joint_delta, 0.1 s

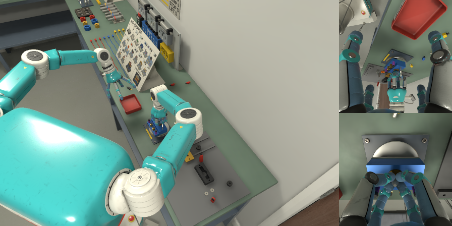R joints 77 23 -88 62 89 -70 -131, 528 -99 76, -1 1 -100, -100 -8 1, 6, tips 0 -10 122, 10 0 122, 0 10 122, -10 0 122. L joints 81 37 -88 58 -56 65 60, 567 137 168, -8 -44 -90, 81 49 -32, 126, tips 0 73 123, 73 0 123, 0 -73 123, -73 0 123. Torso joints 579. Base. Camera -145 -409 1057, 59 22 -77, 39 -92 3

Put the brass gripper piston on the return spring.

R498499499499498502499494t500512493i486499492m500482488r518499489 L500500500499500500500500 B500500500
